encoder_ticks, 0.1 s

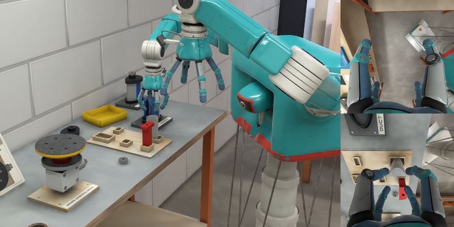R joints 80 87 -82 127 -85 76 145, 360 -335 145, 0 0 -100, -2 100 0, 50, tips 0 -32 123, 32 0 123, 0 32 123, -31 0 123. L joints 104 68 -59 94 -65 115 -34, 418 276 418, 0 0 -100, 0 -100 0, 126, tips 0 73 123, 73 0 123, 0 -73 123, -73 0 123. Torso joints 453. Base. Camera 796 1379 801, -26 -90 -36, -96 28 1
2953,3033,1120,3494,1077,2915,3703,50,0,-32,123,32,0,123,0,32,123,-31,0,123,3226,2826,1372,3114,1311,3360,1664,126,0,73,123,73,0,123,0,-73,123,-73,0,123,453,0,0,2048

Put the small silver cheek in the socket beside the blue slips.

2946,3033,1118,3495,1069,2907,3704,50,0,-31,123,32,0,123,0,32,123,-32,0,123,3226,2826,1372,3114,1312,3360,1664,126,0,73,123,73,0,123,0,-73,123,-73,0,123,453,0,0,2048
